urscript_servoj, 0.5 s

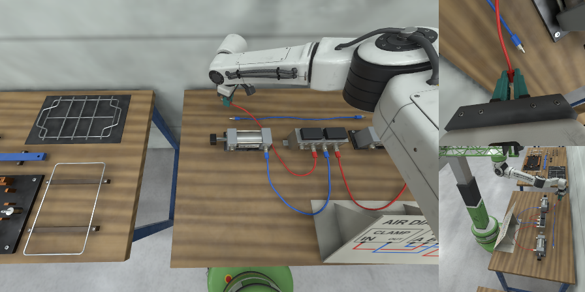R joints 15 79 -114 75 84 -64 2, 912 160 927, 1 0 -100, -88 48 -1, 14. Torso joints 583. Base. Head 0 69. Camera 498 195 1478, 36 0 -93, 0 -100 0
servoj([0.2610, 1.3724, -1.9846, 1.3079, 1.4642, -1.1204, 0.0418])
rq_move(218)
set_torso([0.583])
set_base([0.000, 0.000, 0.0000])
set_head([0.0000, 1.2015])

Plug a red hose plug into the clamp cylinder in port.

servoj([0.4242, 1.5213, -1.9344, 1.6328, 1.4882, -1.2106, 0.2887])
rq_move(255)
set_torso([0.585])
